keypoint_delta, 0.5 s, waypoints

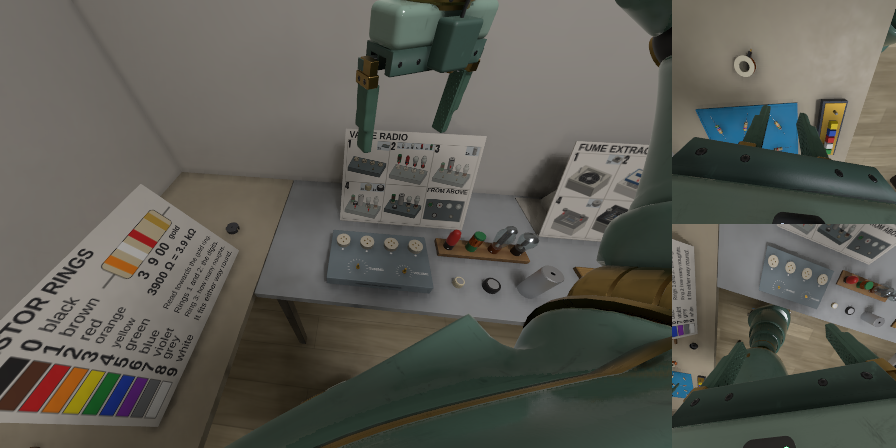R 91 146 281, 0 100 0, 91 0 41, 110. L -479 499 -347, 1 100 0, 94 0 -35, 38. Base. Camera 609, 0 77 64, 100 0 0

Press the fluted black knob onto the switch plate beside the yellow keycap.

R501500500 L501500500 B523507366
